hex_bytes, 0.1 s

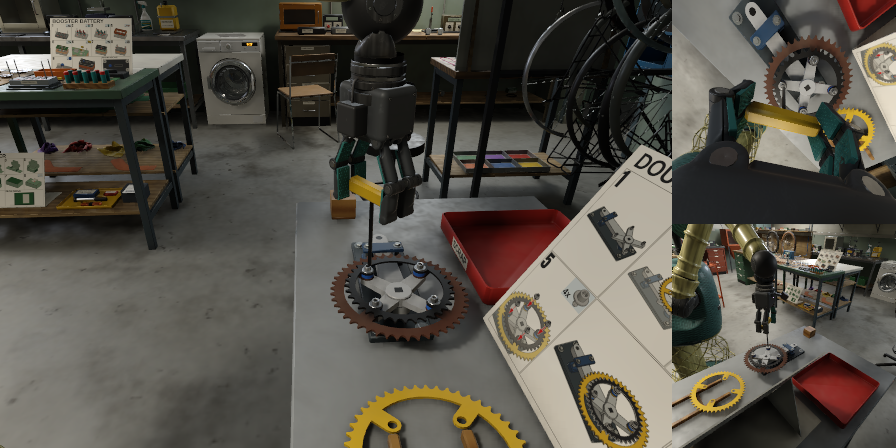R 49 248 520, 0 100 0, 62 0 -79, 79. Base. Camera 1312, 0 48 87, 100 0 0

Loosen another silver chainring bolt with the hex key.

8037F8809800800800625800800800
